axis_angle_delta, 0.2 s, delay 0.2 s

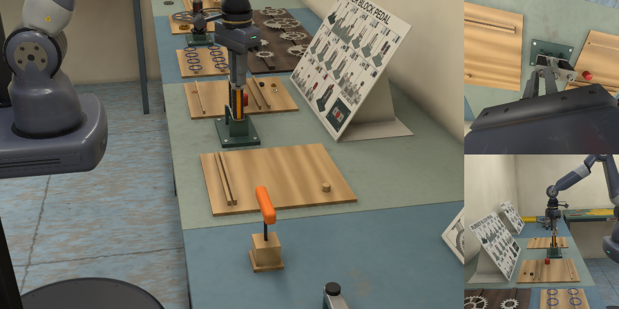R 483 -15 1003, 0 0 -100, -46 89 0, 15. Base. Camera 295 -1205 1456, 13 87 -47, 99 -15 -2

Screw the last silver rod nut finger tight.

position: 0.0 -0.1 0.0; rotation: -0.01 0.01 1.00 3.3; gripper: 1.7
base: 0.0 0.0 0.0
